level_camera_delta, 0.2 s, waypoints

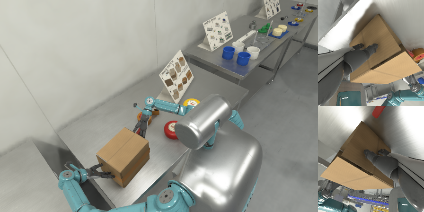R -184 967 758, -50 -12 -86, 17 96 -23, 50, tips 69 88 86, 34 147 91, 5 159 95. L -318 967 576, 67 -12 73, -27 -96 9, 51, tips 68 -88 86, 34 -148 90, 5 -160 94. Base. Camera 1946, -3 70 72, 100 4 0

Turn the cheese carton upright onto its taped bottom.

R512482487508501516497t499500501i501499503m501498503 L516483494513500513497t500500500i500502503m502504506 B500500500
